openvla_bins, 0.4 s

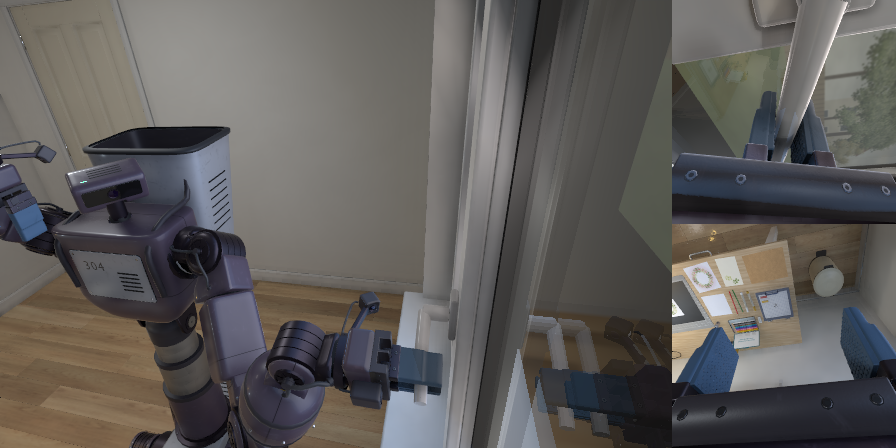R -541 6 632, 8 88 47, 97 5 -25, 94. L 117 183 470, 97 6 -24, -14 -66 -74, 17. Camera 1781, -7 -88 -47

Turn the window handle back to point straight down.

128 128 128 128 128 128 255 131 125 123 112 127 132 0
